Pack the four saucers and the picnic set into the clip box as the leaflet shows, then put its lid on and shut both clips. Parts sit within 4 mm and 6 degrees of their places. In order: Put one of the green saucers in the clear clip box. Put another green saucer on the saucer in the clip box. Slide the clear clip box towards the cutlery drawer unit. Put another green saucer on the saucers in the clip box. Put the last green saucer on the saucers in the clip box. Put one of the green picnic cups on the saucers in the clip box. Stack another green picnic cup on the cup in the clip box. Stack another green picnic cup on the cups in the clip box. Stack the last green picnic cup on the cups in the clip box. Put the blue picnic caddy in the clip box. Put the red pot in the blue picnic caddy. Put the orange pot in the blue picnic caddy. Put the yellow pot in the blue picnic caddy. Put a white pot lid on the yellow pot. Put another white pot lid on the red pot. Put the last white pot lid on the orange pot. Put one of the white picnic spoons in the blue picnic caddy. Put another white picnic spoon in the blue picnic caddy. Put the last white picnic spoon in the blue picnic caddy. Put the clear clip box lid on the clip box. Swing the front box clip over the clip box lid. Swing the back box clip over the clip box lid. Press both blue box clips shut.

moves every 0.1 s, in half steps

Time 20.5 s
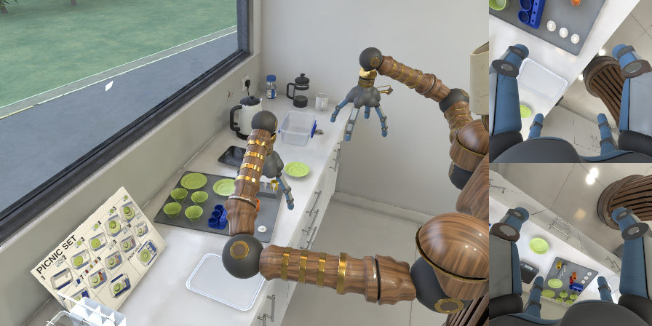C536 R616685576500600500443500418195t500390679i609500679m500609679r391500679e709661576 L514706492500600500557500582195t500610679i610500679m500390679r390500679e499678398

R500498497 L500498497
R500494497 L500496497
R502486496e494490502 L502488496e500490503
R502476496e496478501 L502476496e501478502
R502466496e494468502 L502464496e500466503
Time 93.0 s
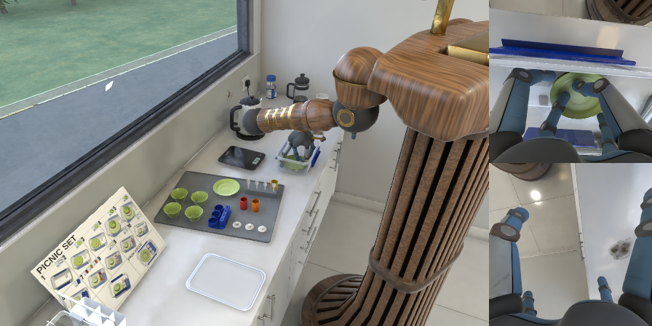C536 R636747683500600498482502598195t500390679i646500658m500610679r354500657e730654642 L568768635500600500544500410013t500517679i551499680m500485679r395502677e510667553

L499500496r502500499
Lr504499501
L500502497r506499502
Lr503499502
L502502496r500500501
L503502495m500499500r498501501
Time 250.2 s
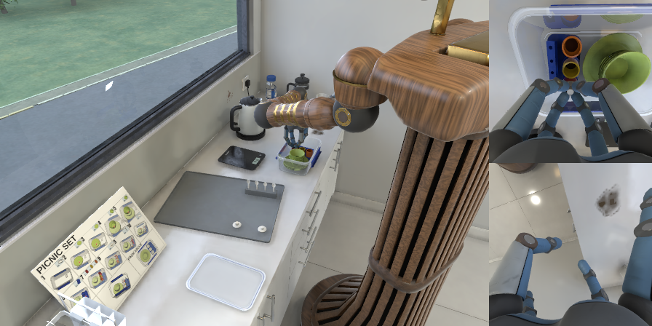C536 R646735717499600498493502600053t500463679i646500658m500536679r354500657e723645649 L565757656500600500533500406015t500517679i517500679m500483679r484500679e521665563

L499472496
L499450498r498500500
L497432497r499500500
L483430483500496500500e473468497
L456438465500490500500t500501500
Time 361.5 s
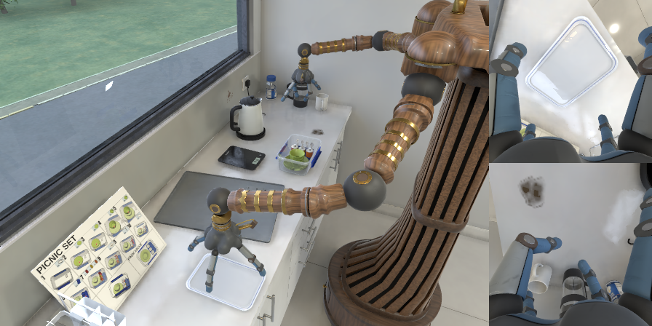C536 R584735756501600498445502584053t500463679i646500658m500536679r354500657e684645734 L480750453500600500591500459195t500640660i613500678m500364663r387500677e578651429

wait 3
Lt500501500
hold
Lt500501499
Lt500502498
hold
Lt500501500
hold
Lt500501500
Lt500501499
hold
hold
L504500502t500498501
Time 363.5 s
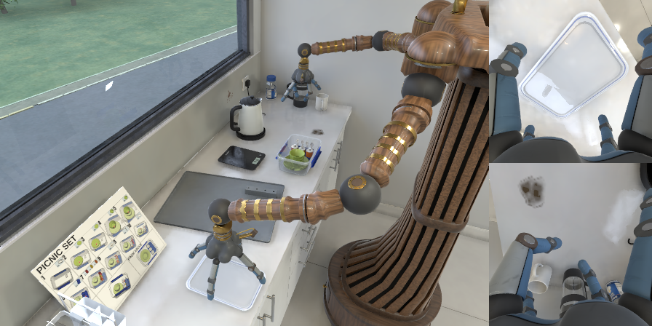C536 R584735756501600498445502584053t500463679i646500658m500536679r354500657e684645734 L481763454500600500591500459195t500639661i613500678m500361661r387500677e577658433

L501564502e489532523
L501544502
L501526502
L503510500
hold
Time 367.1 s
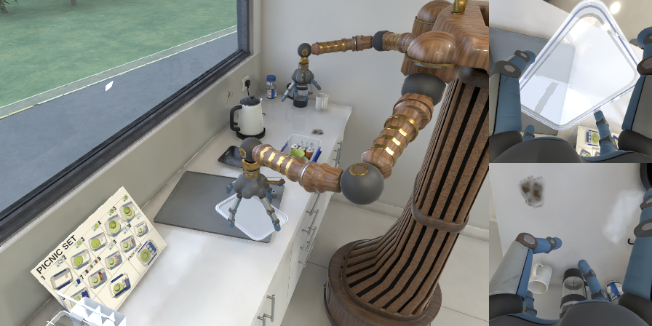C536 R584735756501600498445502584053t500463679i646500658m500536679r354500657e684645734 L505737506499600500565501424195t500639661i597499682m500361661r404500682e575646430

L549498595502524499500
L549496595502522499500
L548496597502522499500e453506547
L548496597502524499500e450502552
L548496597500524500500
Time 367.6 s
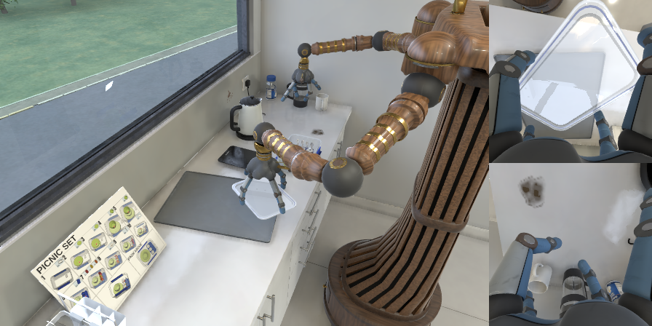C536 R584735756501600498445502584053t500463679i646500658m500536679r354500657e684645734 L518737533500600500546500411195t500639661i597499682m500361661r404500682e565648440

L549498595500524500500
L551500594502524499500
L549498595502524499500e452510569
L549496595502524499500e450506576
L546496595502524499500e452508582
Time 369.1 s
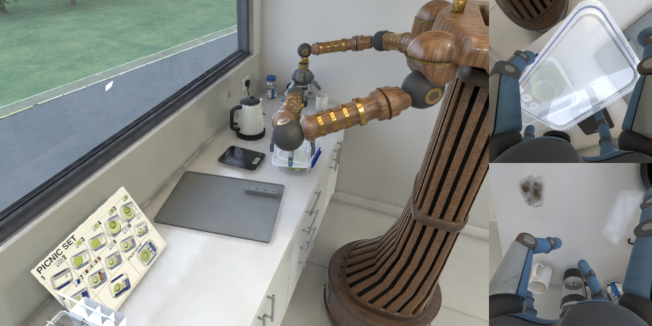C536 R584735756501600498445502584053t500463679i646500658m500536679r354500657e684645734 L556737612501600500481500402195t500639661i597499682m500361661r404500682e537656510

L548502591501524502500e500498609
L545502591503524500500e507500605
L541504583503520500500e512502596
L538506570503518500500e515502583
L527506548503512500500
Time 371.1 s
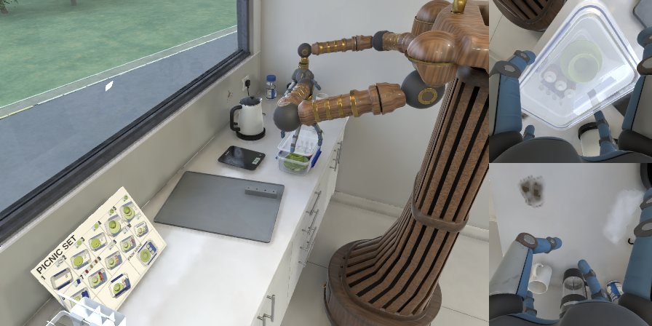C536 R584735756501600498445502584053t500463679i646500658m500536679r354500657e684645734 L569741640500600501457501410195t500639661i597499682m500361661r404500682e540656540

L496536495503502497500
L496534495
L500526497503502500500
L502518496
hold
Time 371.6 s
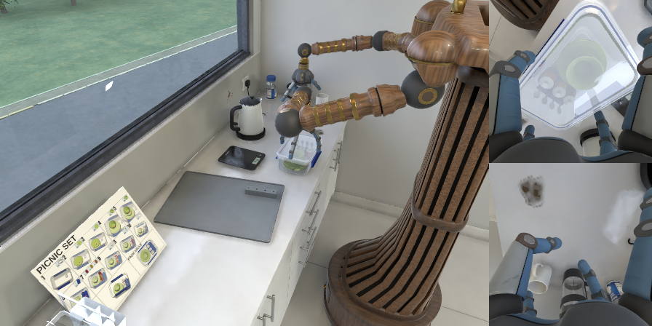C536 R584735756501600498445502584053t500463679i646500658m500536679r354500657e684645734 L568749640502600502456503410195t500639661i597499682m500361661r404500682e541661539

L500500497
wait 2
Li503500501r497500501
Li501500501r499500501
hold
Li504500500r496500500
Li506500499r494500499
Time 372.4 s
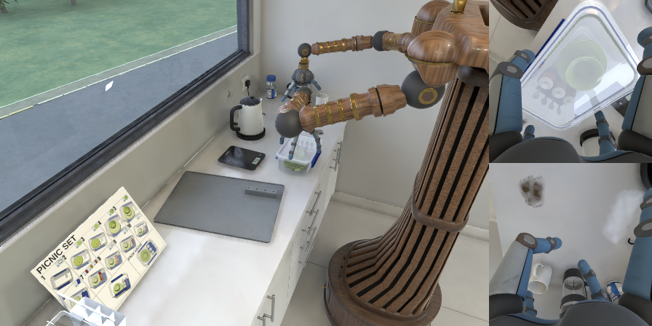C536 R584735756501600498445502584053t500463679i646500658m500536679r354500657e684645734 L568750640501600503456503410195t500639661i601499682m500361661r399500682e541661538

Li508500498r492500498
Li511500496r489500496
Li509501496
Lr494500497
hold
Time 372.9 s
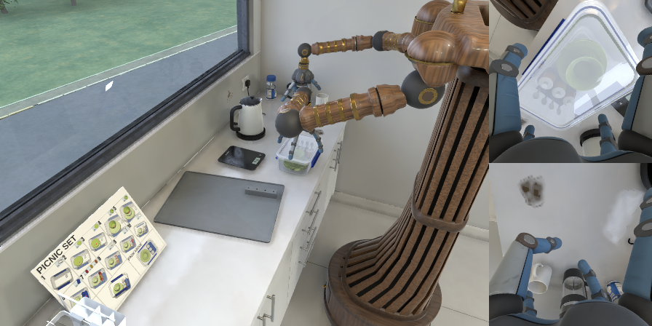C536 R584735756501600498445502584053t500463679i646500658m500536679r354500657e684645734 L568750640501600503456503410195t500639660i612500678m500361661r388500678e541661538

hold
L500480497e495486507
L502460499e492476507
L503440497500502500500e490470506
L508436493500506500500e490470504
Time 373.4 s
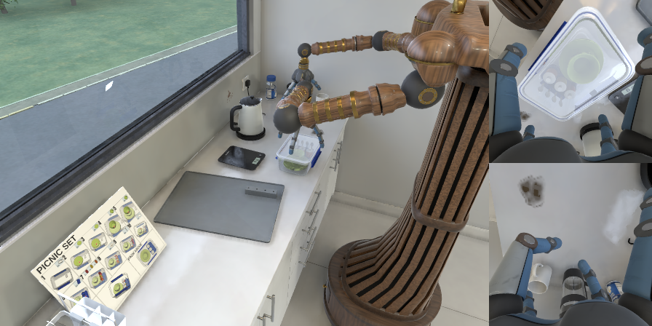C536 R584735756501600498445502584053t500463679i646500658m500536679r354500657e684645734 L569740640501600503455503411195t500639661i613500678m500361661r387500678e539657539

L513456491501518504500e493476504
L520484490501530507500e495482507
L523502487501536507500e497484508
L522504486501538507500e498488507
L524506485502536509500
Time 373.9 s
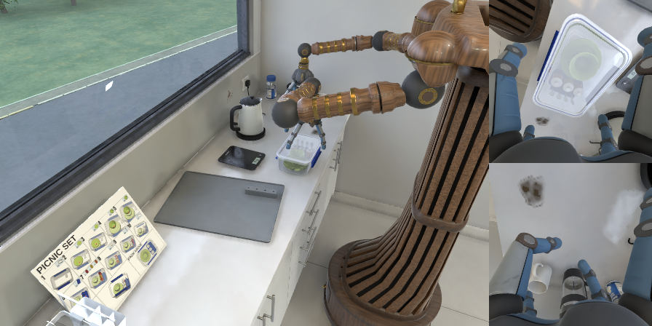C536 R584735756501600498445502584053t500463679i646500658m500536679r354500657e684645734 L574737637496600504430500428195t500639660i613500678m500361661r387500678e538651539

L524504485501536510500
L524504485499536508500
L523504487499536508500
L523504487499536508500
L523504487498536510500e499480517
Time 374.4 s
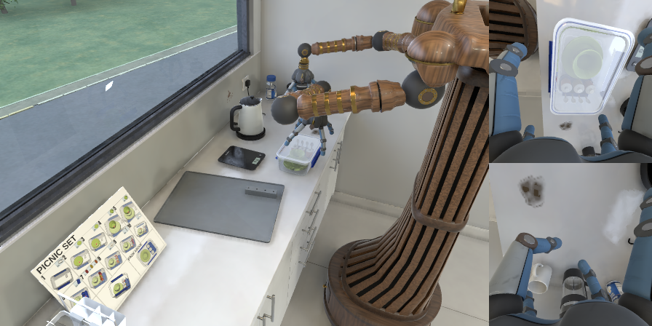C536 R584735756501600498445502584053t500463679i646500658m500536679r354500657e684645734 L579739635489599507410493456195t500639661i613500678m500361661r387500678e537648540

L522504486498534510500e499480517
L525504486498534510500e499482517
L524504485498534510500e500482518
L522504486498536510500
L522504486495536510500
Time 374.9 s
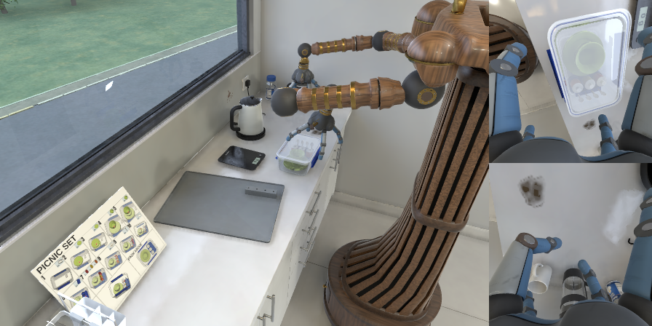C536 R584735756501600498445502584053t500463679i646500658m500536679r354500657e684645734 L585740631482598510402483489195t500639661i613500678m500361661r387500678e537643545

L522504486495534510500
L523504487496534511500
L525504486495534510500
L524504485494534511500
L522504486494534511500
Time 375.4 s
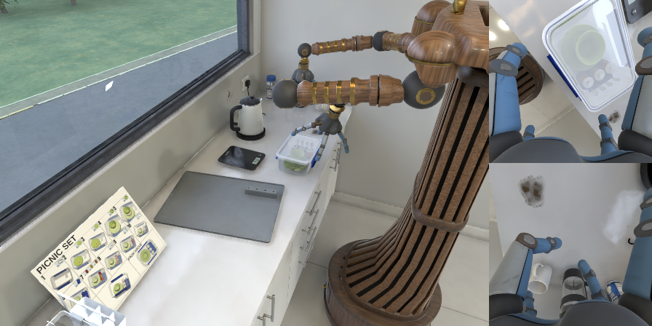C536 R584735756501600498445502584053t500463679i646500658m500536679r354500657e684645734 L591742628476596512406474522195t500639661i613500678m500361661r387500678e538638551

L522504489495532510500
L519504488495528510500
L513502491495518507500e506486522
L508500493497510503500e505488514
L505500496498506501500
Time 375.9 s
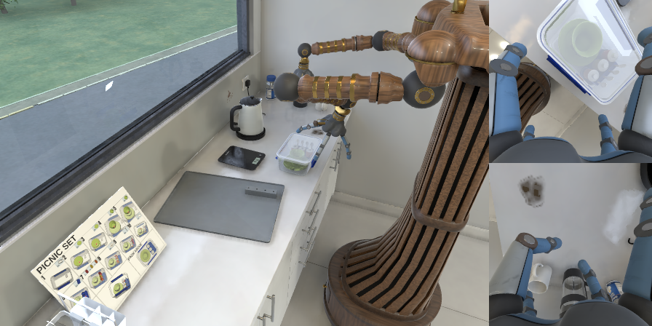C536 R584735756501600498445502584053t500463679i646500658m500536679r354500657e684645734 L594743627472595513414469541195t500639661i613500678m500361661r387500678e540635557

hold
hold
L502498496
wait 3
Li497500500r503500500
hold
Li496500501r504500501
Li495500501r505500501
Li495500501r505500501
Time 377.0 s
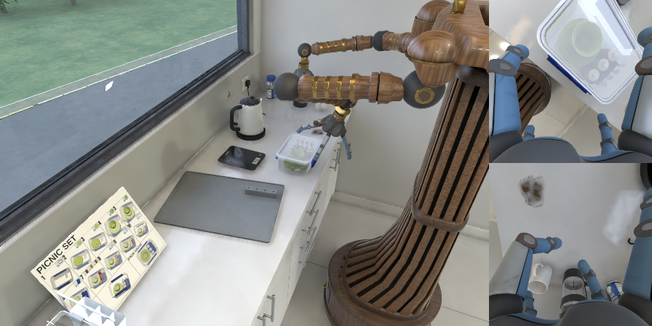C536 R584735756501600498445502584053t500463679i646500658m500536679r354500657e684645734 L594743627472595513414469541195t500639661i608500678m500361661r392500678e540634558

Li496500500r504500500
Li496500500r504500500
hold
Li499500500
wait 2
L497514500
L493534501
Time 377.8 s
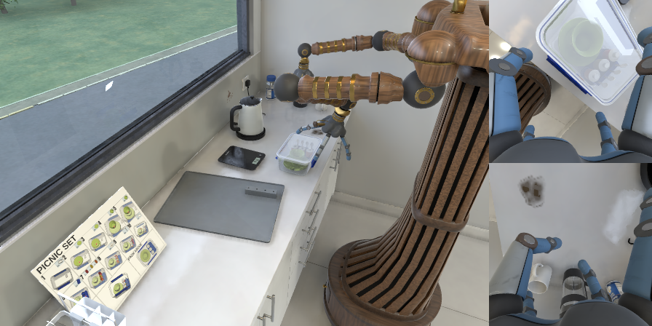C536 R584735756501600498445502584053t500463679i646500658m500536679r354500657e684645734 L594745627472595513414470541195t500639661i602500679m500361661r398500679e540635558

L489550502
L486556502501500502500
L487550503
L490538501
L491528502
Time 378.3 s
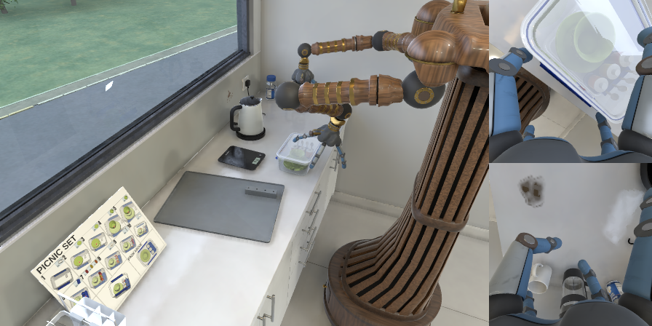C536 R584735756501600498445502584053t500463679i646500658m500536679r354500657e684645734 L590758628472595513414469541195t500639661i602500679m500361661r398500679e541643558

L493526501
L493520501
L496514501
L497508500
hold
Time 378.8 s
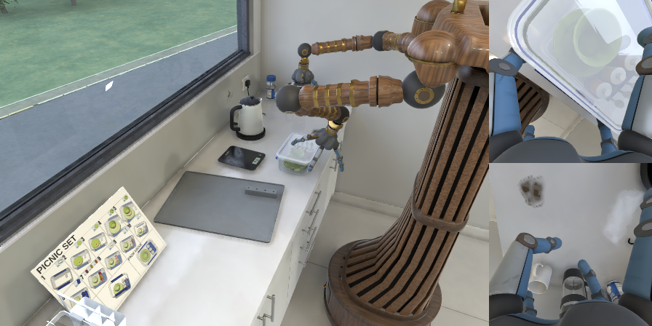C536 R584735756501600498445502584053t500463679i646500658m500536679r354500657e684645734 L589763629472595513414469541195t500639661i602500679m500361661r398500679e542646557

hold
L503498497
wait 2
Li489500502r511500502
hold
Lr510500502
Li493500500r507500500
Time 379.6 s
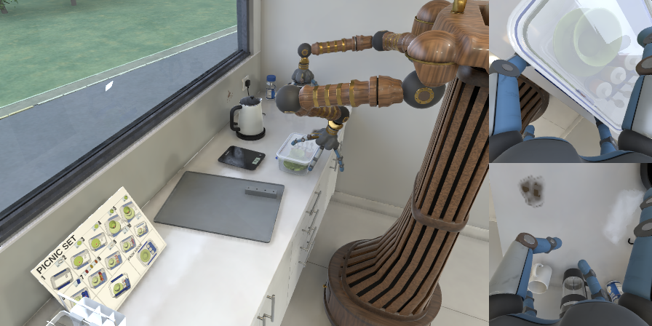C536 R584735756501600498445502584053t500463679i646500658m500536679r354500657e684645734 L589763629472595513414469541195t500639661i592500681m500361661r408500681e542646557

Li495500500r505500500
Li495500500r505500500
Li495500499r505500499
Li495500499
Li495500499
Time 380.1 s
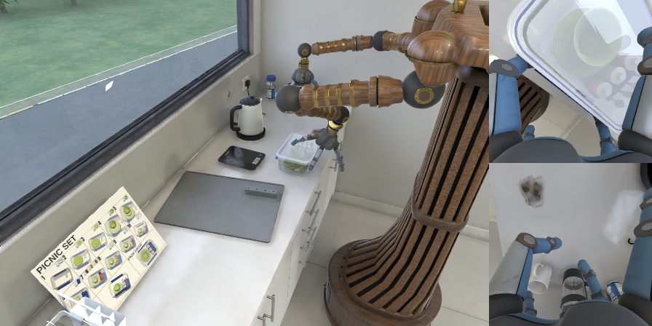C536 R584735756501600498445502584053t500463679i646500658m500536679r354500657e684645734 L589763629472595513414469541195t500639661i587500679m500361661r413500680e542646557

Li492500500r507499500
Li489500500r509499500
Li486500501r511500500
Li485500501r513501501
hold
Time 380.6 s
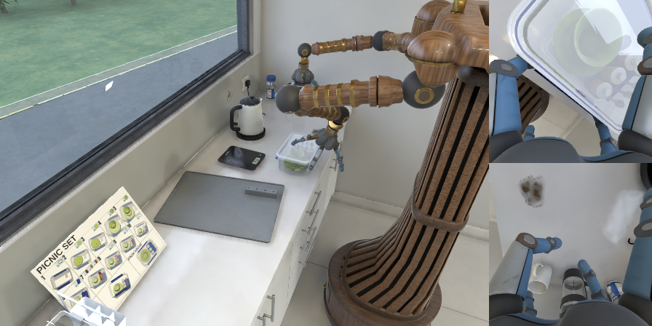C536 R584735756501600498445502584053t500463679i646500658m500536679r354500657e684645734 L589763629472595513414469541195t500639661i586500679m500361661r413499679e542646557

L505496496
L509496495
L513494494e501496507
L518490490e501496507
L518486490e502498506
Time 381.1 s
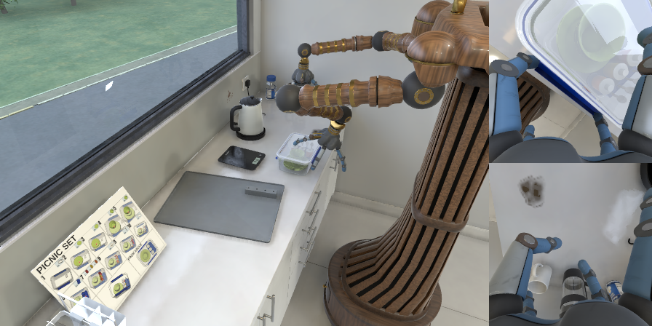C536 R584735756501600498445502584053t500463679i646500658m500536679r354500657e684645734 L592762628472595513414469541195t500639661i586499679m500361661r414500679e542646558

L518482490e500494503
L515480492e498488504
L510478494
L506476495
L503474497
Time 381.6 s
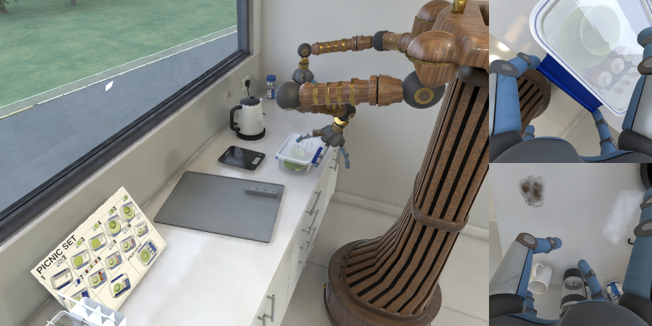C536 R584735756501600498445502584053t500463679i646500658m500536679r354500657e684645734 L594756627472595513414469541195t500639661i586499679m500361661r414500679e542643559

L497474500
L493476501
L490480504
L488484505
L487488503
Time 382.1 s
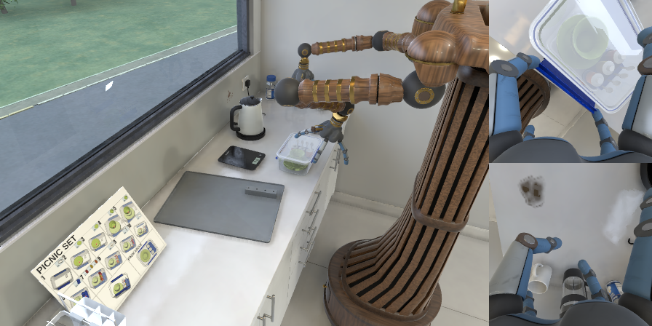C536 R584735756501600498445502584053t500463679i646500658m500536679r354500657e684645734 L592751628472595513414469541195t500639661i586499679m500361661r414500679e541639558

L489492502
L493494501
L496496501
hold
hold
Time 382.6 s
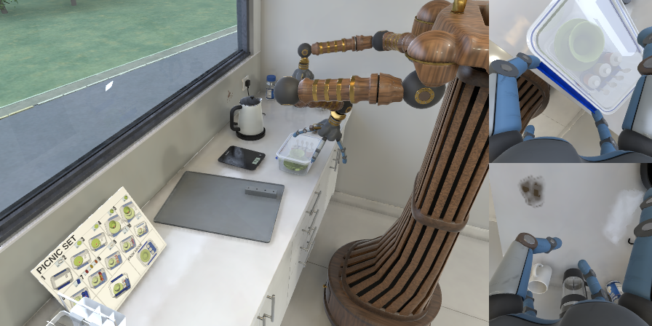C536 R584735756501600498445502584053t500463679i646500658m500536679r354500657e684645734 L590750629472595513414469541195t500639661i586499679m500361661r414500679e540638557

hold
Li507500500r493500500
Li509500500r491500500
Li510500499r490500499
Li508500499r492500499
Li505500500r495500500
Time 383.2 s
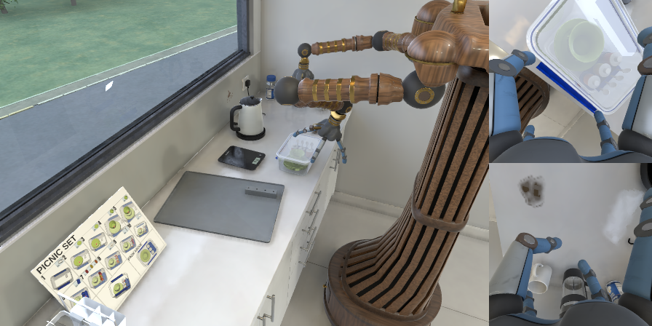C536 R584735756501600498445502584053t500463679i646500658m500536679r354500657e684645734 L590750629472595513414469541195t500639661i597499679m500361661r403500679e540638557

Lr496500501
Li503500501r497500501
Lr498500500
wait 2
L505480493
L505462493500500497500
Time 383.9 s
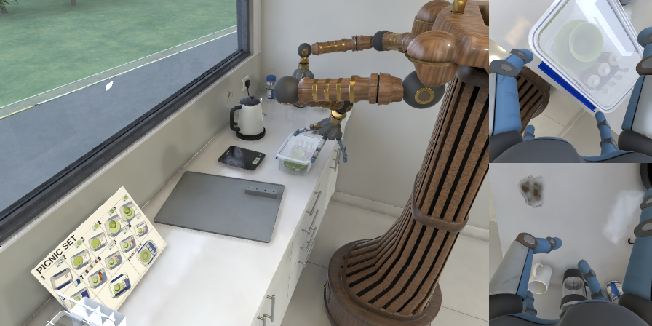C536 R584735756501600498445502584053t500463679i646500658m500536679r354500657e684645734 L591747628472595513414469541195t500639661i601499680m500361661r399500679e540637557

L483452507496500490500i501500500
L450454522491500484500i501501499r499500500
L420466536489498475500
L404480545486498469500
L396490549485500468500e495498486
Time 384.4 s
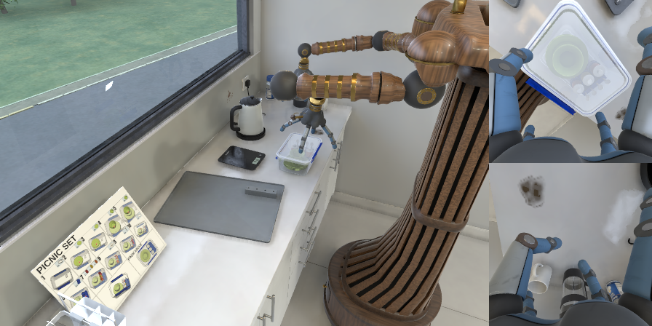C536 R584735756501600498445502584053t500463679i646500658m500536679r354500657e684645734 L573739637492600503410492543195t500639661i602500679m500361661r398500679e536629549

L396496549487500467500e503518503
L406504545488500471500e509532516
L414508538488500474500e516540534
L421510535490500477500e522542550
L430512532491498478500e529544557
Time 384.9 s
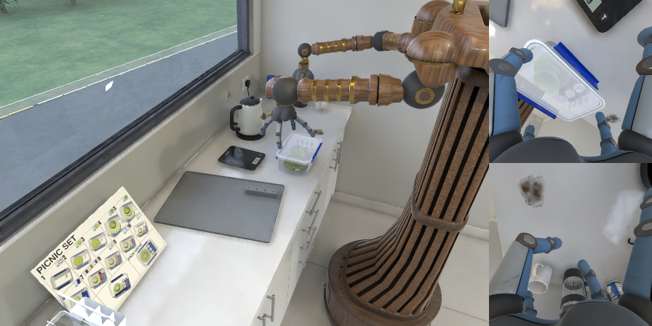C536 R584735756501600498445502584053t500463679i646500658m500536679r354500657e685645734 L550741648520598491412522542195t500639661i602500679m500361661r398500679e539636554

L439514527493498483500e533538562
L456510517494500490500
L475506508496500495500
L489500502500500500500
hold
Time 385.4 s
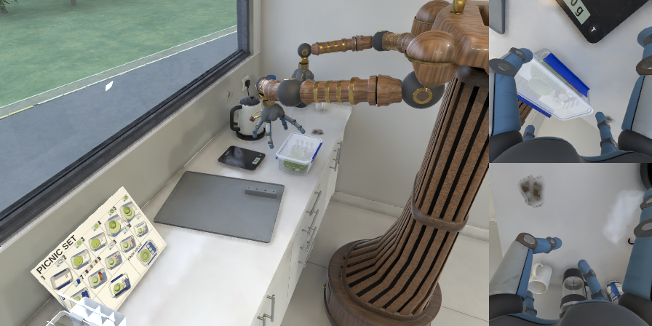C536 R584735756501600498445502584053t500463679i646500658m500536679r354500657e685645734 L541743653529595487414531541195t500639661i602500679m500361661r398500679e544642564

hold
hold
hold
Lt500502498
Lt500494504
Lt500479515
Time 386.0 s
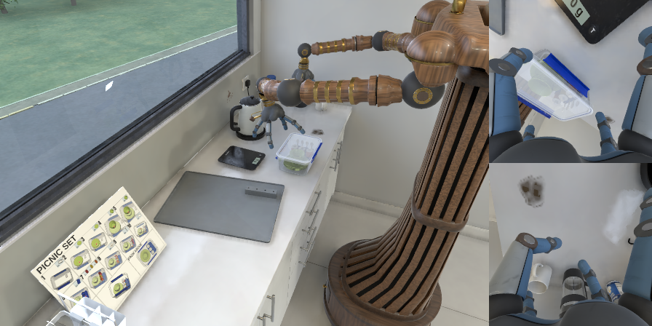C536 R584735756501600498445502584053t500463679i646500658m500536679r354500657e684645734 L541743652528595487414531541195t500639660i602500679m500361661r398500679e544642564

Lt500479514
Lt500478513
Lt500477511
Lt500476510
Lt500476508
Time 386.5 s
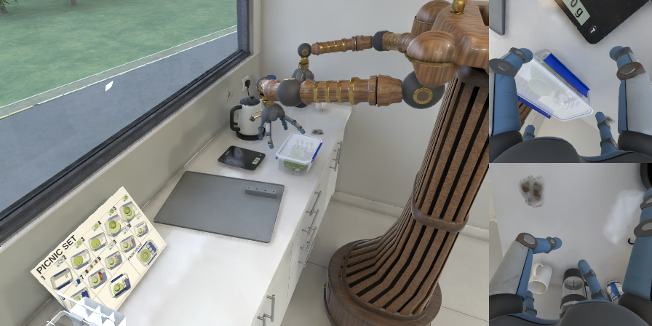C536 R584735756501600498445502584053t500463679i646500658m500536679r354500657e685645734 L541743652528595487414531541195t500601683i602500679m500361661r398500679e544642564

Lt500480505
Lt500486503
Lt500490501
Lt500493500
Lt500494500
